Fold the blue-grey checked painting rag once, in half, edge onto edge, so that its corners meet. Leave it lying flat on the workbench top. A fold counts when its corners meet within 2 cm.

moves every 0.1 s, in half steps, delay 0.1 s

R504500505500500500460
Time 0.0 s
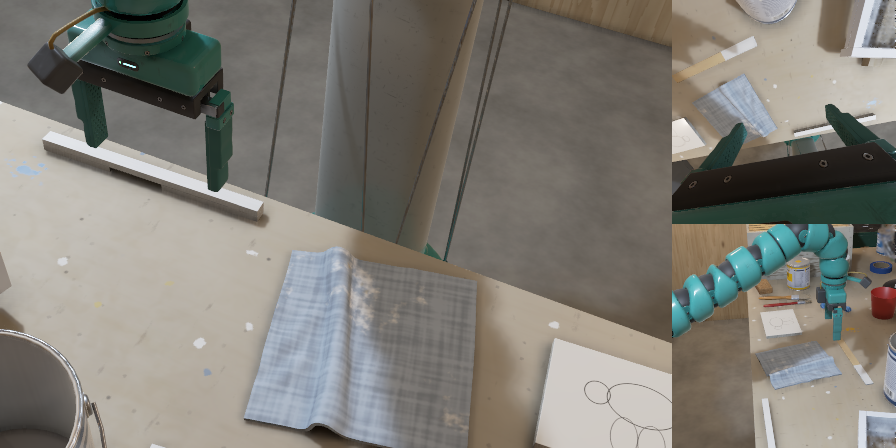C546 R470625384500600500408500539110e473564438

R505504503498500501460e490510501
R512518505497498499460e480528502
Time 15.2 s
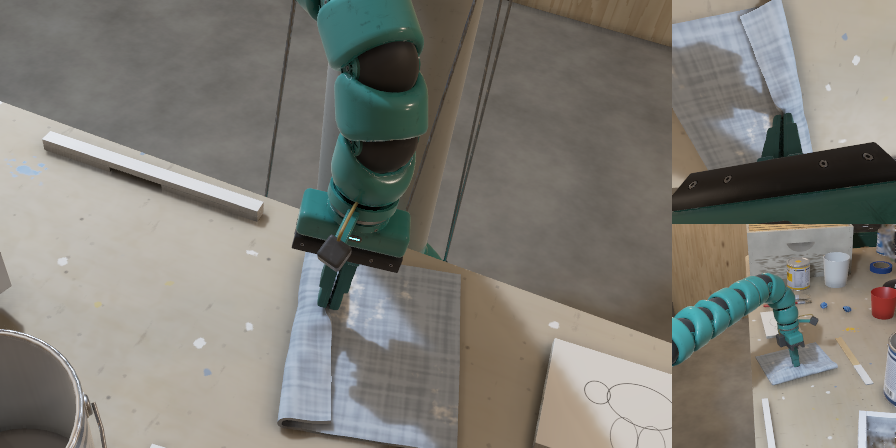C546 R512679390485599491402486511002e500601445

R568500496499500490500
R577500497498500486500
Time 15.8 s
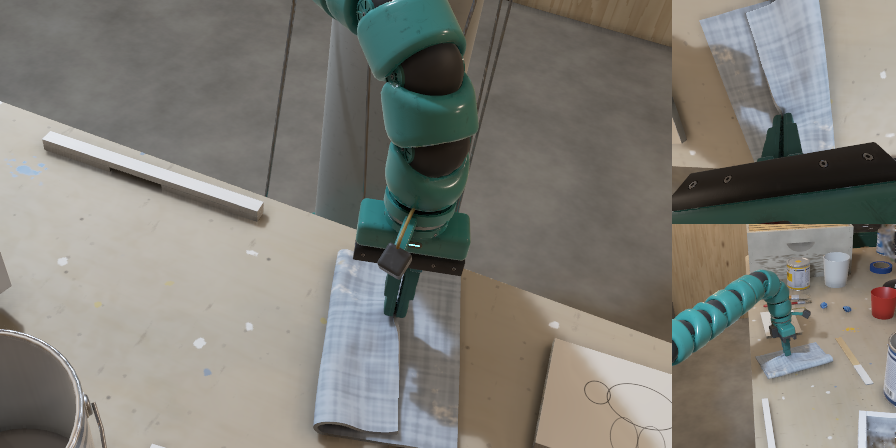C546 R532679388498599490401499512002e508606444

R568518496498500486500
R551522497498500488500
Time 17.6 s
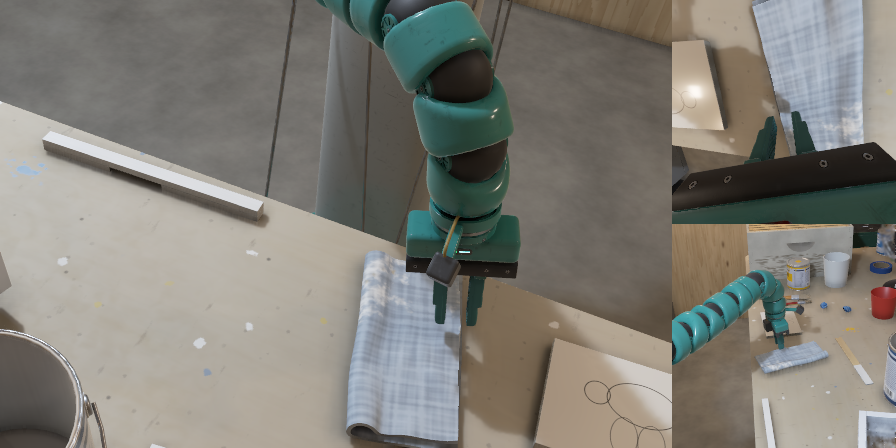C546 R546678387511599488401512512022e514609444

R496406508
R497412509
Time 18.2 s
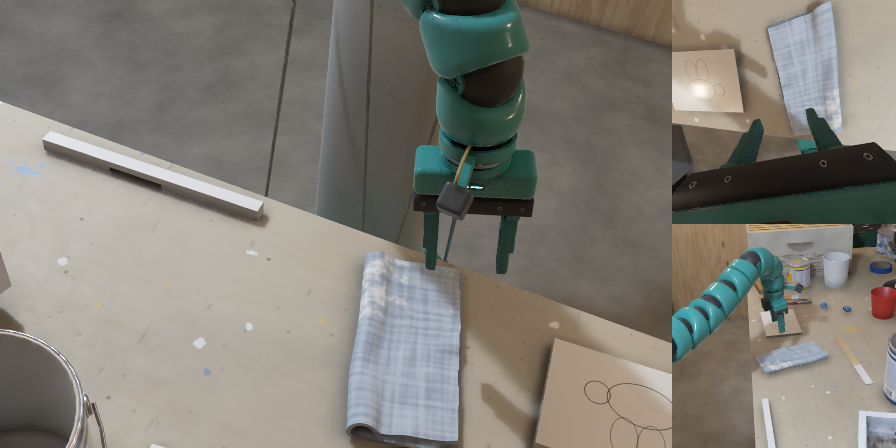C546 R545659388511599488401512512060e512599445

hold
hold
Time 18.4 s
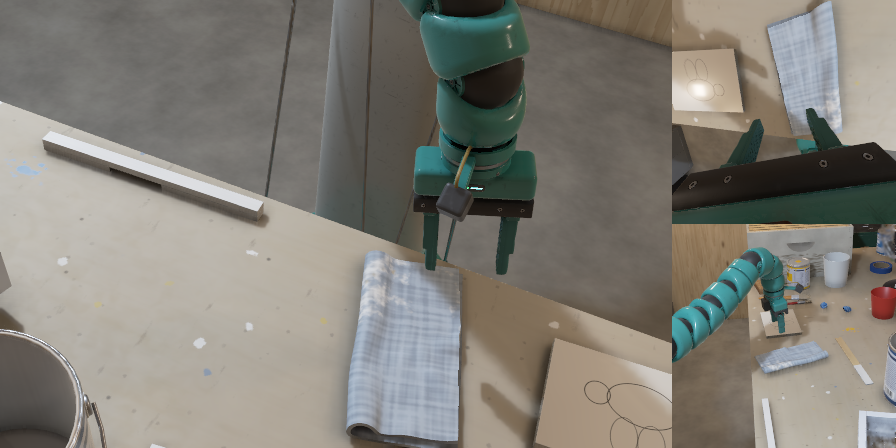C546 R545659388511599488401512512060e512599444

hold
hold
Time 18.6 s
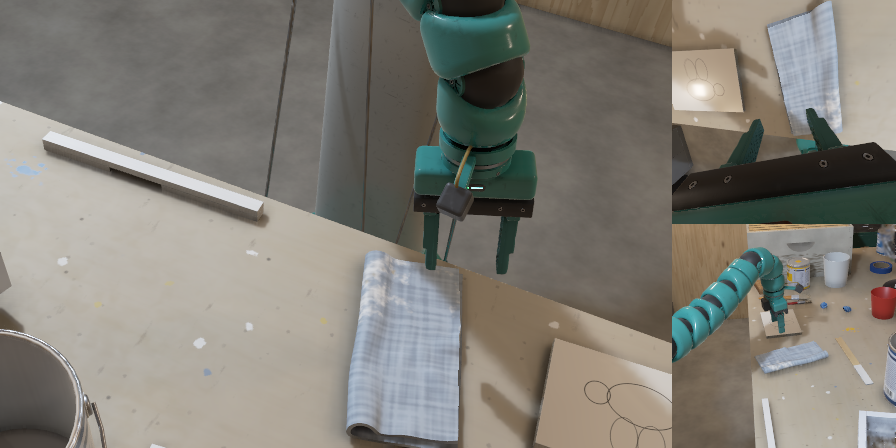C546 R545659388511599488401512512060e512599444

hold
hold
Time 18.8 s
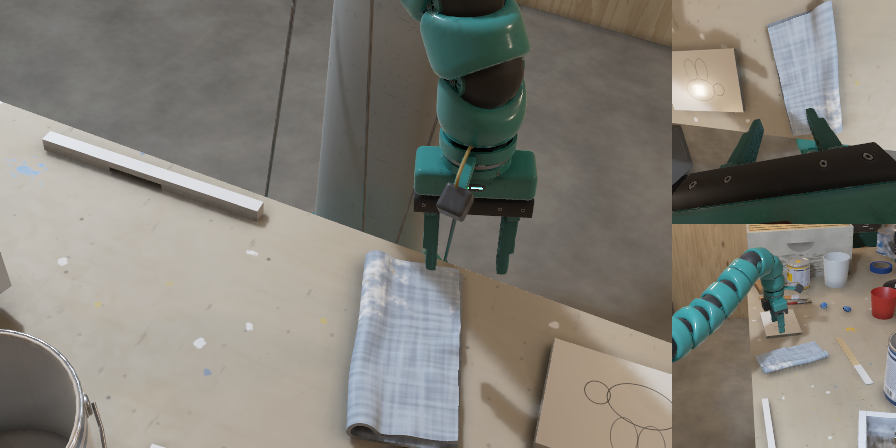C546 R546659388511599488401512512060e512599444

hold
hold
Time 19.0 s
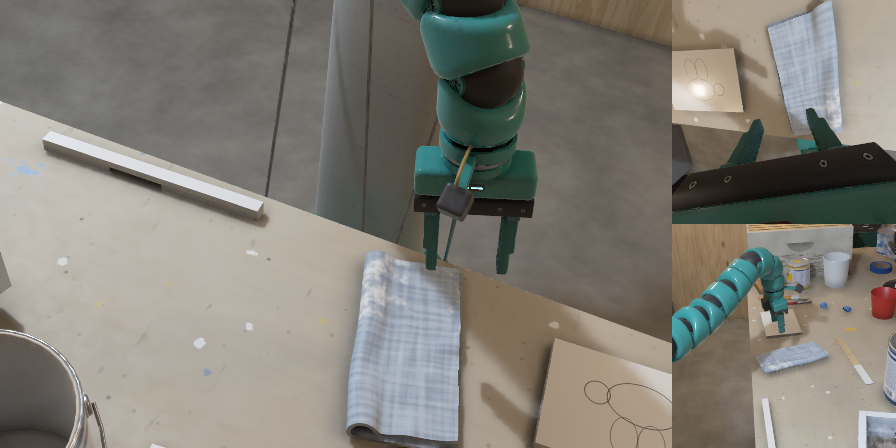C546 R546659388511599488401512512060e512599444

done
